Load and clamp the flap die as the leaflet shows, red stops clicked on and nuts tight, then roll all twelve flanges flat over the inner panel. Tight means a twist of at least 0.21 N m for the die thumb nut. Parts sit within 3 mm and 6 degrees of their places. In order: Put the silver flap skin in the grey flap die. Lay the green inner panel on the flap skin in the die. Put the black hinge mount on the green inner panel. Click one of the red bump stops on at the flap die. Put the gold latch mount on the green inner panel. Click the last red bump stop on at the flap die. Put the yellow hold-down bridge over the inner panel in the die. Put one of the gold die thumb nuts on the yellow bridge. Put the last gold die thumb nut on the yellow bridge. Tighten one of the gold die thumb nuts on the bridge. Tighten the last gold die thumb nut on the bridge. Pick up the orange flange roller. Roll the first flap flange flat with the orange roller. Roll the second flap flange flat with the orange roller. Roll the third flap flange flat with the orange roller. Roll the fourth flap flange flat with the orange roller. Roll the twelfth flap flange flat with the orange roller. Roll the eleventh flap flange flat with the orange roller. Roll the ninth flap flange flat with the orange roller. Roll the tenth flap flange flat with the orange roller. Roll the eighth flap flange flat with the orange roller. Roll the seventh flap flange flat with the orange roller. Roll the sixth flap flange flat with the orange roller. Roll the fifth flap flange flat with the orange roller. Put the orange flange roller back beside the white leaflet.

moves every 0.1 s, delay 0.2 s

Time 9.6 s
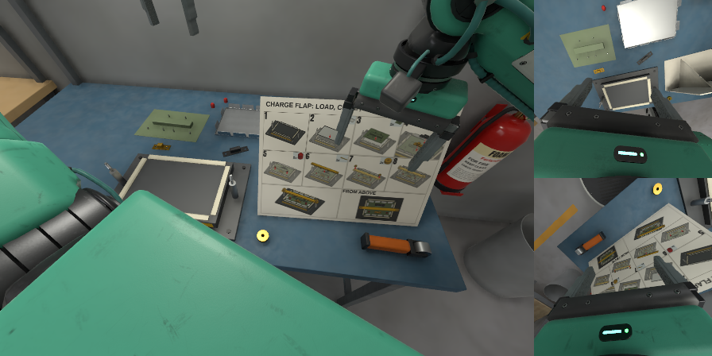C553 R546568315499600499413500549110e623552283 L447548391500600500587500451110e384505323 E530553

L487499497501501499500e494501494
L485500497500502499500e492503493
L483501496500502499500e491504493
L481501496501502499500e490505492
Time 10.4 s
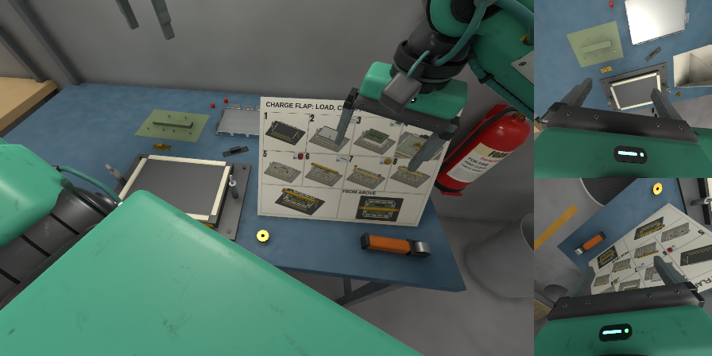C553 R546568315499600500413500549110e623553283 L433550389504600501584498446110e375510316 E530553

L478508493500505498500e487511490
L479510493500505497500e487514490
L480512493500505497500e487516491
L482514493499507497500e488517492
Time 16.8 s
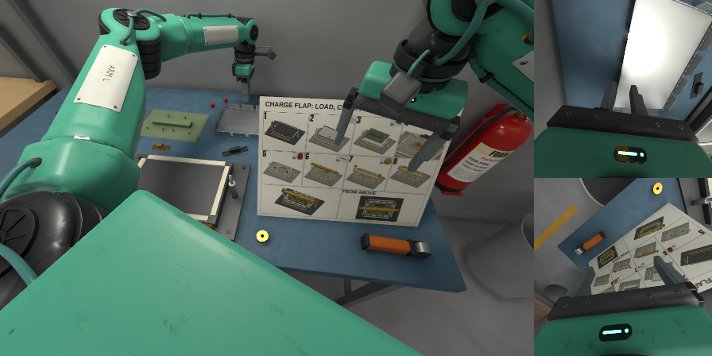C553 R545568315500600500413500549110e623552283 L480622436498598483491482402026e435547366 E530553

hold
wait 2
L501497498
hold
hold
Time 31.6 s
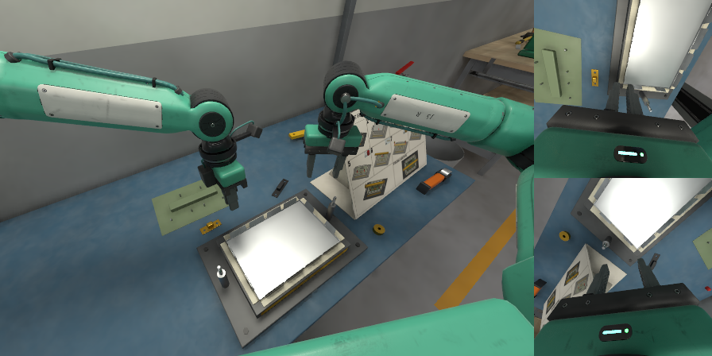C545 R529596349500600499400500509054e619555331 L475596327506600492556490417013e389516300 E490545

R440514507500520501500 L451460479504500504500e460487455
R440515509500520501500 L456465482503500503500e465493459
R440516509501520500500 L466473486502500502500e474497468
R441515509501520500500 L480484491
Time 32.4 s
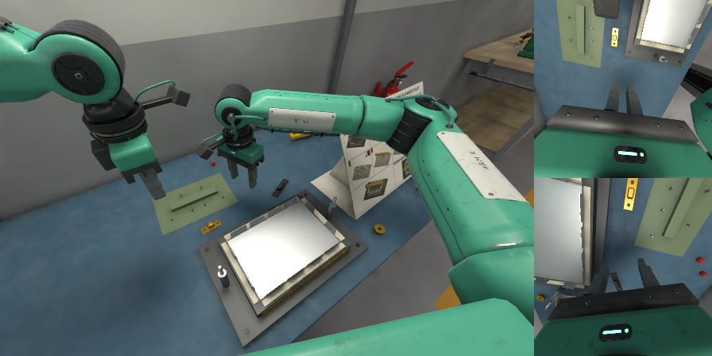C545 R478609356500600499422501562054e570559348 L451576316501600500556499417013e369510275 E490545

R442516507501517501500
R444518507501515501500
R448522507501513501500
R461525506501510501500
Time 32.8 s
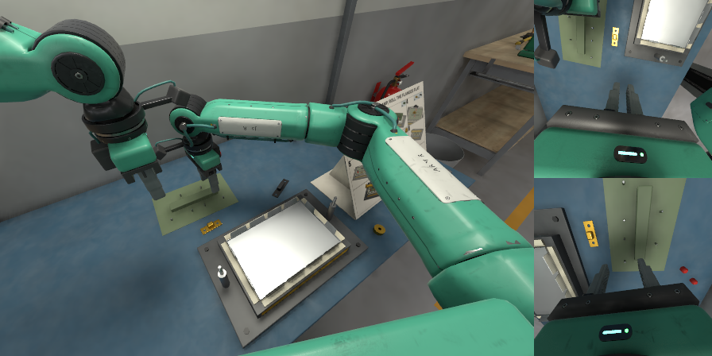C545 R453617359500600499439501580054e546563346 L451576316501600500556500417013e369510275 E490545

R480525505501506501500
R494519503
hold
R502501500
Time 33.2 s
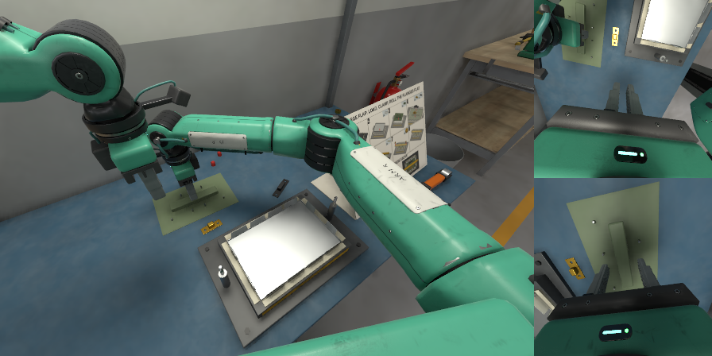C545 R442627361500600500448500585054e534568343 L451576316501600500556499417013e369510275 E490545

hold
hold
hold
hold
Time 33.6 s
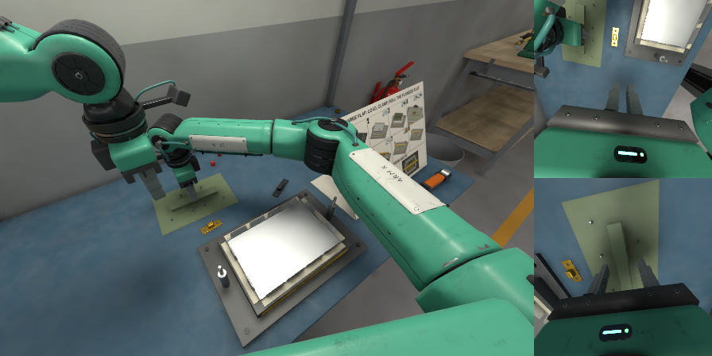C545 R442627361499600500448500585054e534568343 L451576316501600500556499417013e369510275 E490545

R503499499 L503499499
R504499499 L504499499
hold
hold
hold
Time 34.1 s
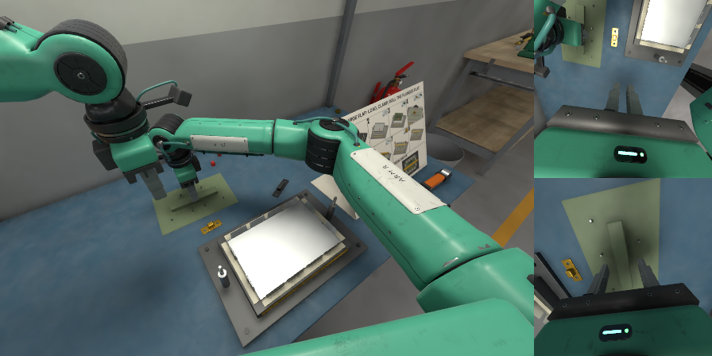C545 R443627361499600500447500585054e535568343 L451576316501600500556499417013e369510275 E490545

R501507499
R502515498
R502518499
R502515500 L501499500
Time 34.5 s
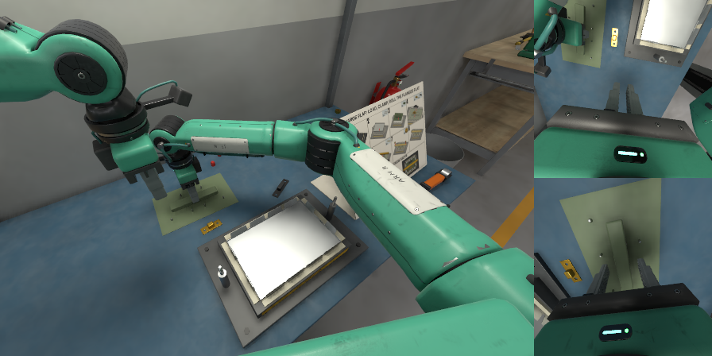C545 R443631361499600500447500585054e535570343 L451576316501600500556499417013e369510276 E490545

R501508499
R501502499
hold
R501499499500500499460
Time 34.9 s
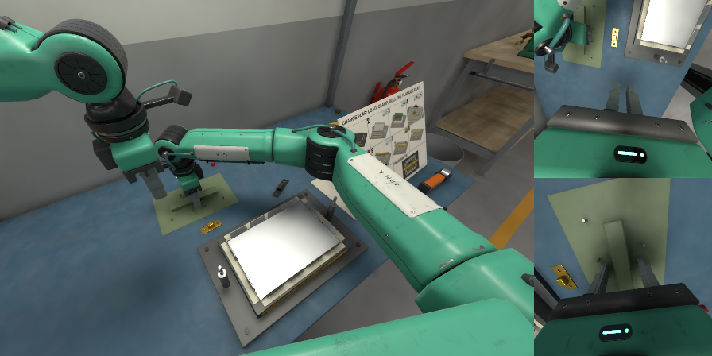C545 R443635361499600500447500585054e535572343 L451576316501600500556499417013e369510275 E490545

R501499499500500499460
R501499499500500500460
hold
hold
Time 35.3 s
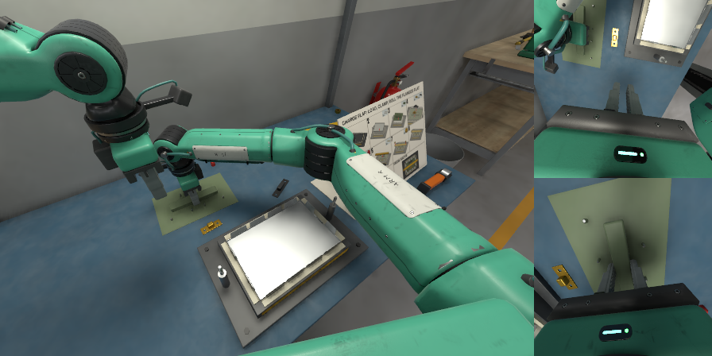C545 R443635361500600500448500585027e534572343 L451576317501600500556499417013e369510275 E490545

hold
R503485498 L502484499
R506471496 L502469499
R519460488 L502463498e504487492
R533458480 L502468497
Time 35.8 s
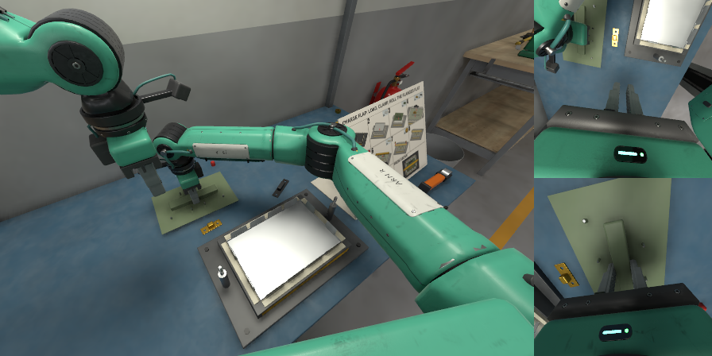C545 R444630360500600500447500585027e536569343 L452570316501600500556499417013e370508274 E490545

R544461475500499500500 L502480498
R549466472
R551471469
R552474467
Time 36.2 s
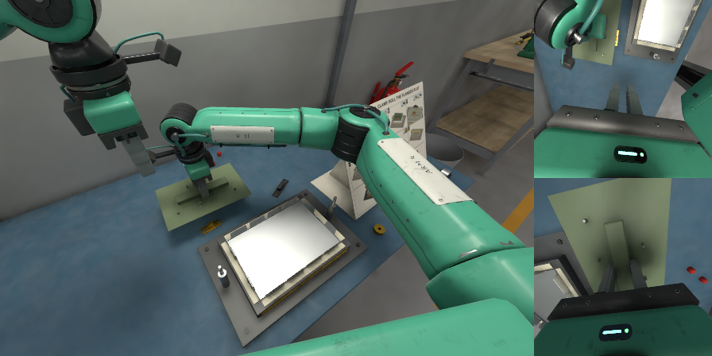C545 R460614351499600501447499585027e553561348 L451561316501600500556500417013e370505272 E490545

R552477466499499500500
R553479465
R553482466500499499500
R554486468500499499500 L501499499
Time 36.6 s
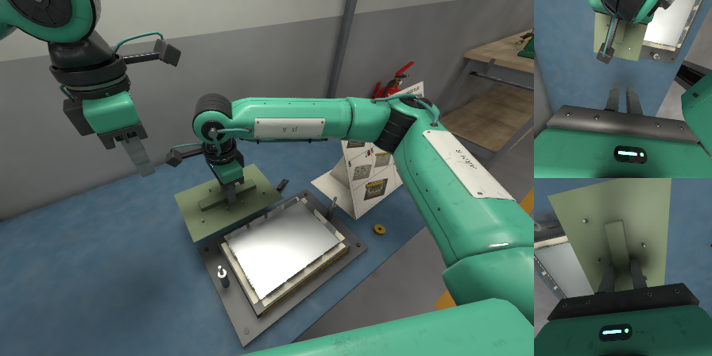C545 R482604337499600500446499584027e574557347 L451561316501600500556499417013e370505272 E490545

R554494468e549496488
R552505468
R541521474499499499500
R527534482
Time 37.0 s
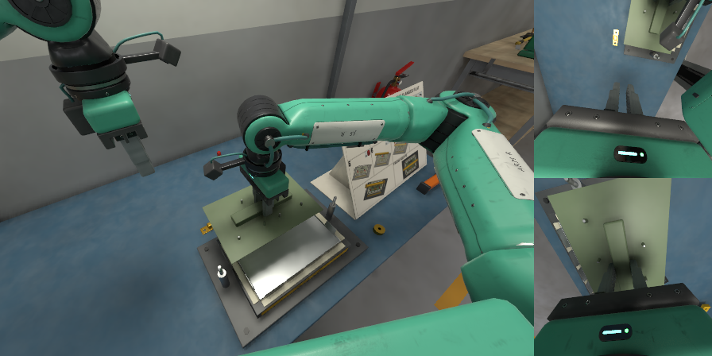C545 R504602324499600501445498584027e594555343 L451561316501600500556499417013e370505272 E490545

R513534491
R504525497
R501512499
hold
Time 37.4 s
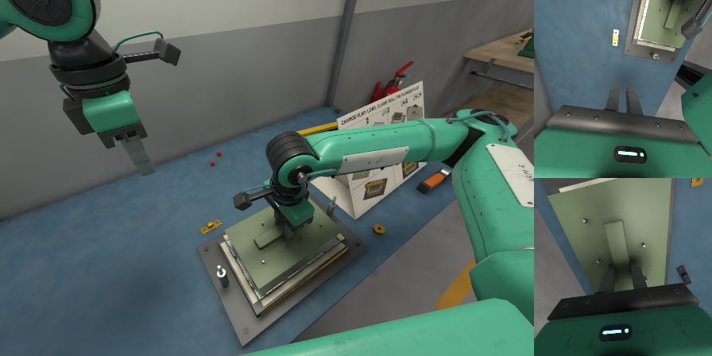C545 R511615320500600500444500583027e601563340 L451561317501600500556499417013e370505272 E490545

hold
R500499499
hold
R499500499
hold
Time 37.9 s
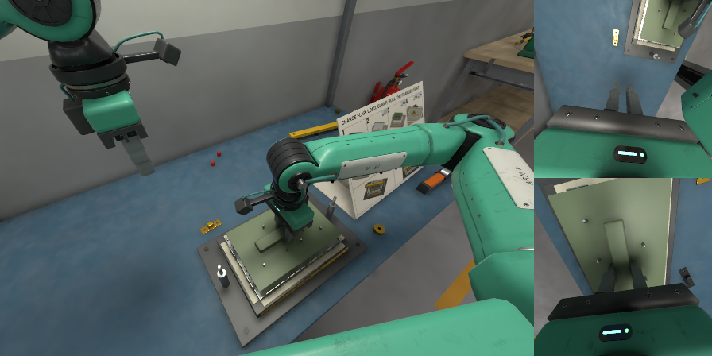C545 R511616320500600500444500583027e601564340 L451561316501600500556500417013e370505272 E490545

R499499499 L499499499
hold
hold
hold
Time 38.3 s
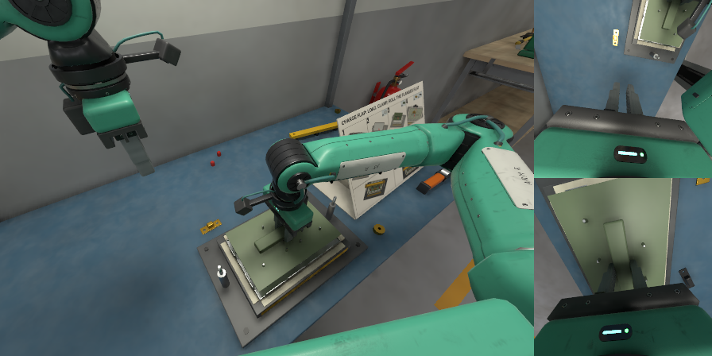C545 R511616320500600500444500583027e601564340 L451561317501600500556499417013e370505272 E490545

R501500499
R502502498
R502504498500499500500
R501505498
R501505499
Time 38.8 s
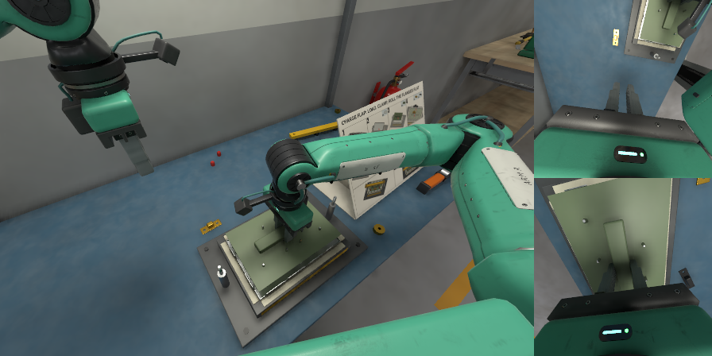C545 R511617320500600500444500583027e601565340 L451561317501600500556499417013e370505272 E490545

R501505499
R501504499
R500504499
R500505499
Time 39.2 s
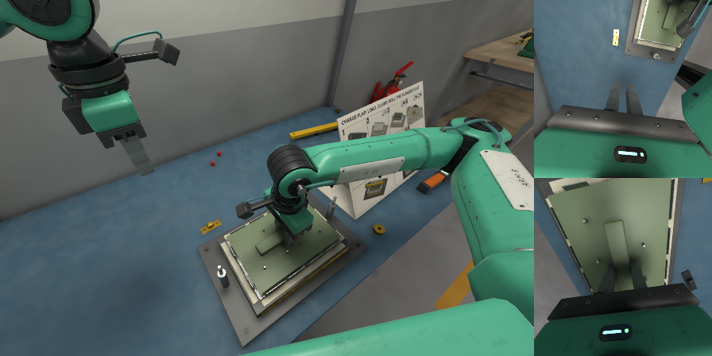C545 R511619320500600500444500583027e602566340 L451561317501600500556499417013e370505272 E490545

R500505499
R500504499
R500504499
R501505499
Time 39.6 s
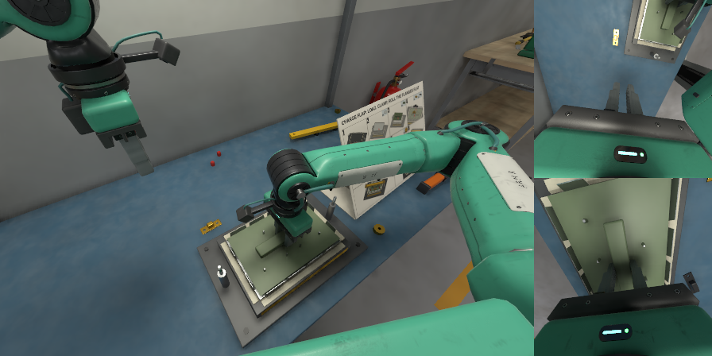C545 R511622320500600500444500583027e602568340 L451561317501600500556499417013e370505272 E490545

R501505499
R500504499
R500503499
hold
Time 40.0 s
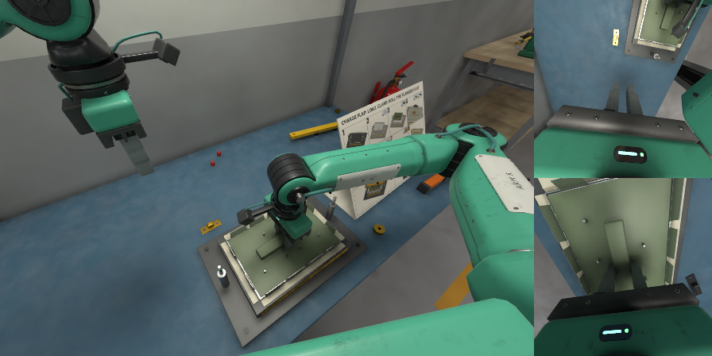C545 R511624320500600500444500583027e602569340 L451561317501600500556499417013e370505272 E490545

hold
R500499499
hold
hold
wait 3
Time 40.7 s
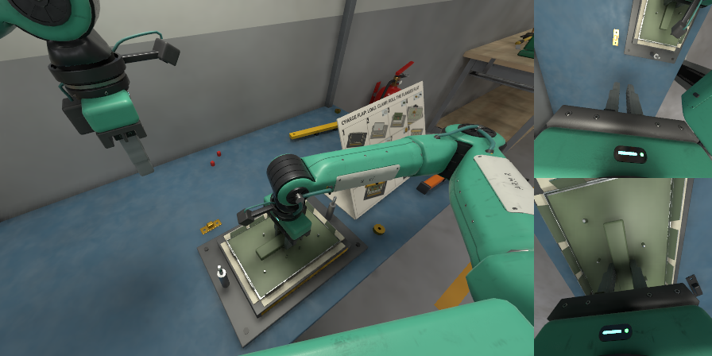C545 R511624320500600500444500583027e602569340 L451561317501600500556499417013e370505272 E490545

R500500499500500500515
R500500499500500500512
hold
hold
R501492499 L505504504500499500527
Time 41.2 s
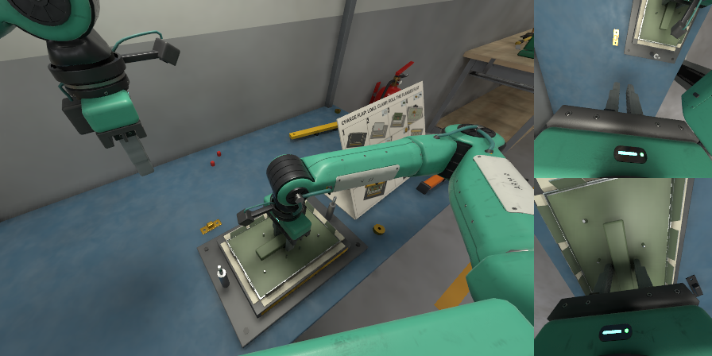C545 R511624320500600500444500583039e602569340 L451561317501600500556499417013e370505272 E490545

R501478499 L512512512500498500500
R509466505 L521521522500497500500
R522460516 L529529530500495500500
R535459523 L535535535500493500500e535504540
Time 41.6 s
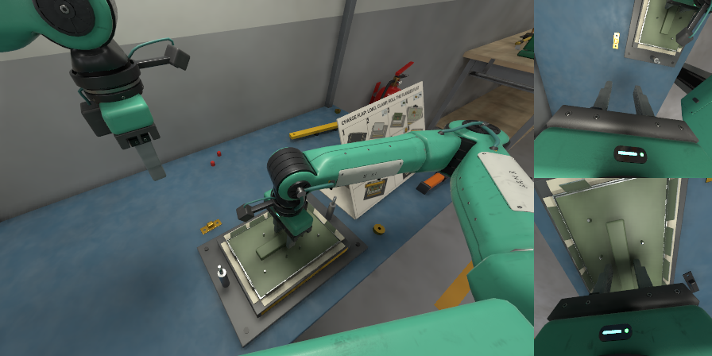C545 R513616321500600500444500583039e603565340 L456566322501600500558499419040e375505278 E490545

R542461525500500501500 L537538537501492500500
R544462526 L536538537501491500500
R544463528 L534538535501490500500
R545464530 L533538536501490500500e541517535
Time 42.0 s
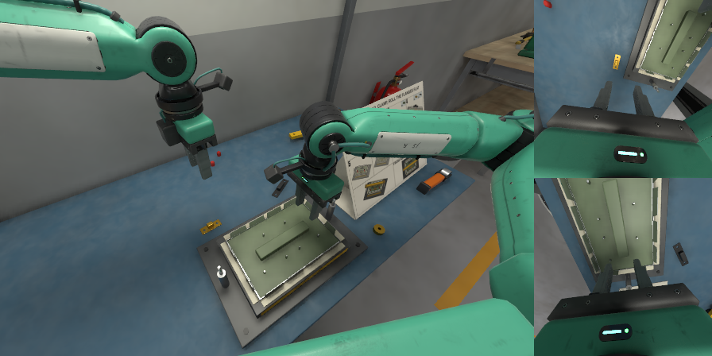C545 R528600331499600500444499583039e621557329 L470581337500600499567499426040e389509295 E490545

R545466530 L534537538501490500500e543519533
R544467529 L536537538501490499500e545523532
R543468527 L536539538501490499500e546528530
R537472523 L535540536501490500500e547531527
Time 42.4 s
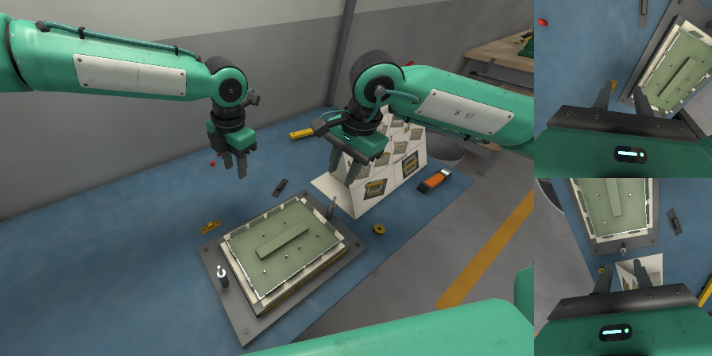C545 R548586344499600500444499583039e634553317 L485598353500600499577499436040e407517310 E490545

R527478516 L535540534501491500500e548534524
R516486509 L535539531501492499500e546535520
R506494503 L535539528501493499500e546537516
R500498500 L531535521502495500500
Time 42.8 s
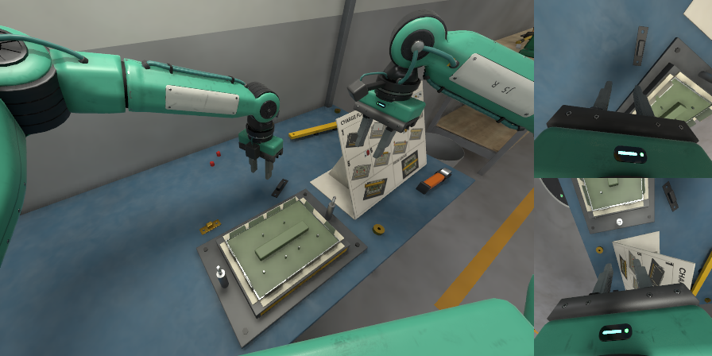C545 R560576352499600500444499583039e638551312 L500615368500600499585499447040e426530320 E490545

L524528511502497500500
L514517504
L505507500
L500500499
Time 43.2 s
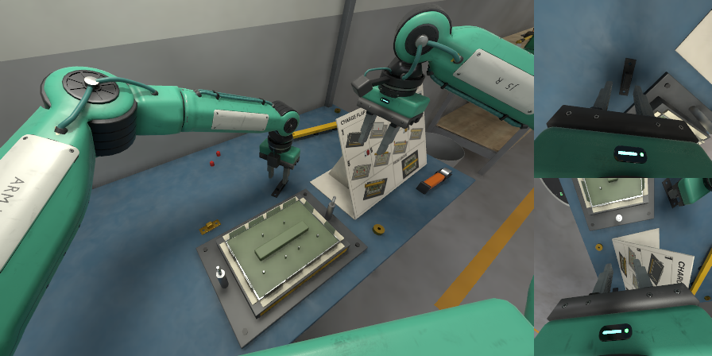C545 R560576353499600500444499583039e638551312 L510627374500600500587500451040e439541323 E490545

hold
hold
hold
hold
R498498498 L498498499
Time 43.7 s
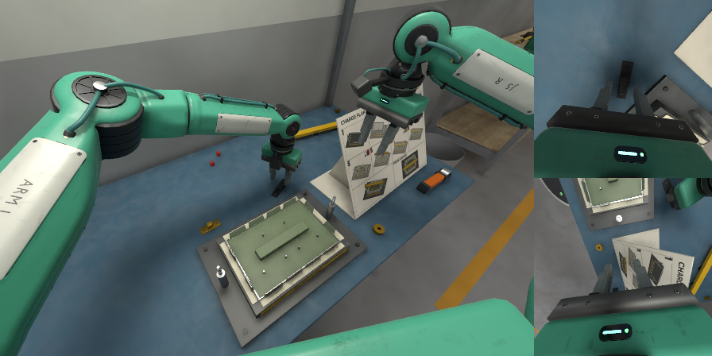C545 R560576353499600500444499583039e638551312 L511628375500600500587500451040e440541323 E490545

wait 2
L499499499
hold
L499500499
L501507497500499500500
L502513496
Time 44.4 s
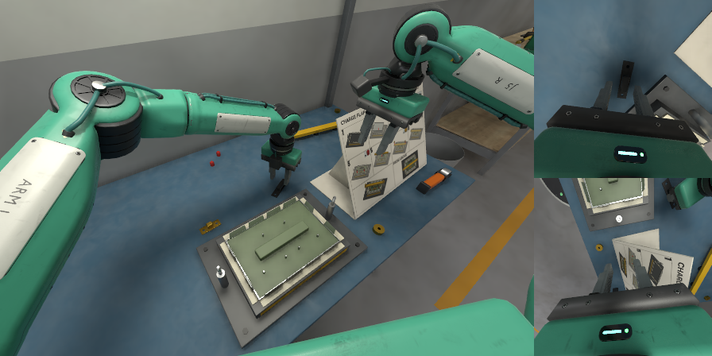C545 R560576352499600500444499583039e638551312 L510628375500600500587500451040e439541323 E490545

L502516497
L500513498
L500507498e504506501
L499502498e504503501
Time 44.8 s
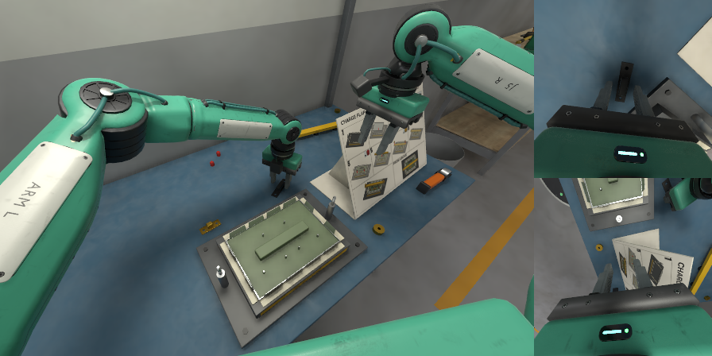C545 R560576352499600500444499583039e638551312 L511633374500600500588500452040e440545324 E490545

Le503501500
L499499498500500500460
hold
hold
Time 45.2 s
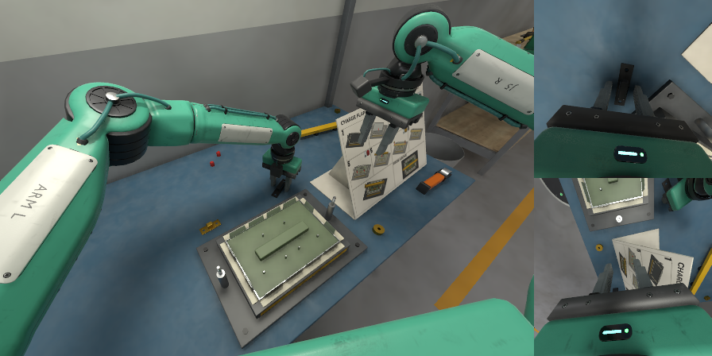C545 R560576352499600500444499583039e638551312 L511635374500600500588500452040e441544324 E490545

hold
hold
hold
L500485498500501500500
L499471493500503500500
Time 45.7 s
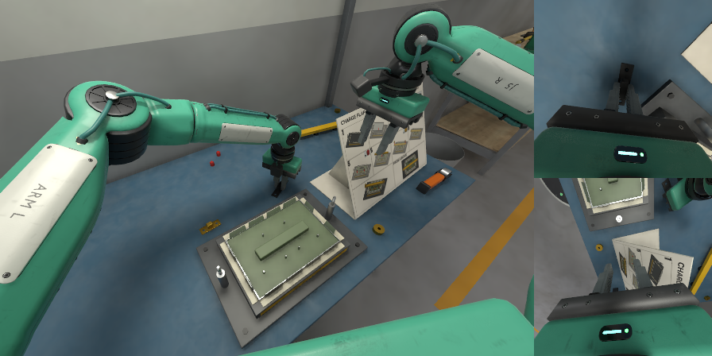C545 R560576352499600500444499583039e638551312 L511635374500600500588500452013e441544324 E490545

L496460479500508499500e486472495
L493458463500512499500
L491463450500515500500
L491473442499517500500e475473490
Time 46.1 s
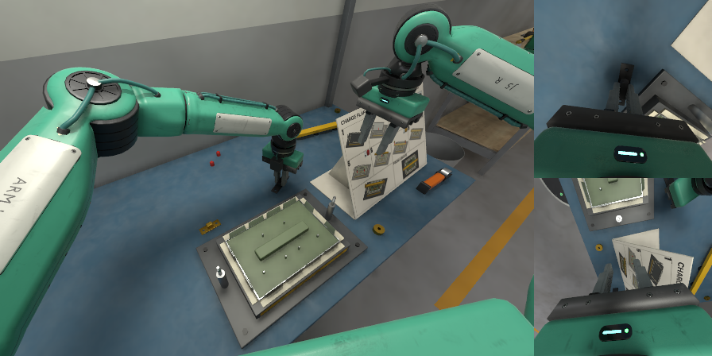C545 R560576352499600500444499583039e638551312 L510623368501600500584500445013e434533321 E490545

L491481438499518500500e478477490
L491486437499517500500e481480490
L492495440499515500500e486486492
L493504447499512500500e492492495
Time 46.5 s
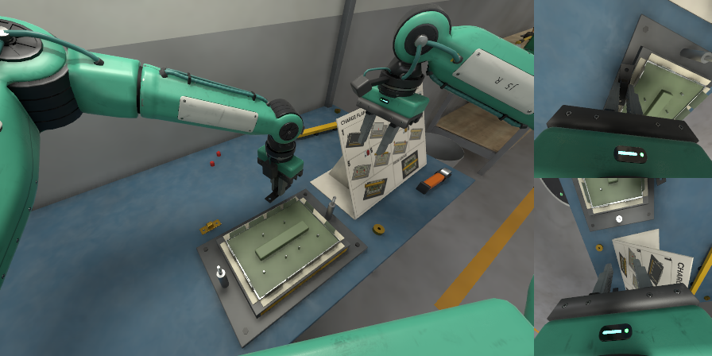C545 R560576353499600500444499583039e638551312 L507612344501600501568500426013e424522316 E490545

L495514467499507500500
L497518487
L498513497
L499505499500500500500
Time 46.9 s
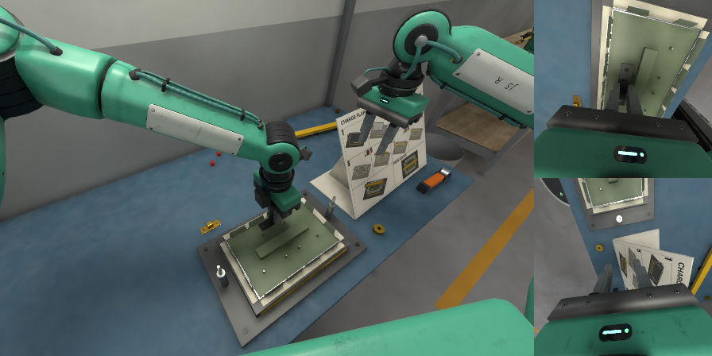C545 R560576353499600500444499583039e638551313 L505615327501600500556499417013e422521316 E490545

hold
hold
hold
L499501499
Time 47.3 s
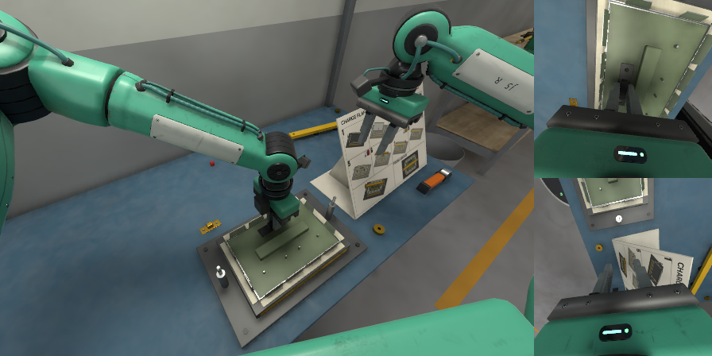C545 R560576353499600500444499583039e638551312 L505618327501600499556499417013e422521316 E490545

L499504499
L500505499
L500505499
L499504499
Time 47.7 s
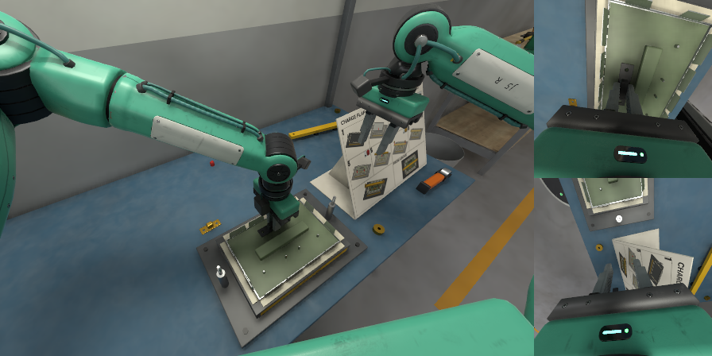C545 R560576353499600500444499583039e638551312 L505619327501600499556499417013e423522316 E490545

L499504499
L499504499
L499505499
L499504499
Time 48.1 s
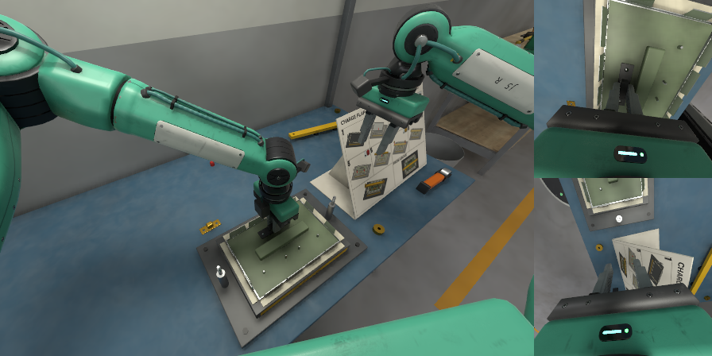C545 R560576353499600500444499583039e638551312 L505621327501600499556499417013e423524317 E490545

L500504499
L500504499
L499502499
L499499499
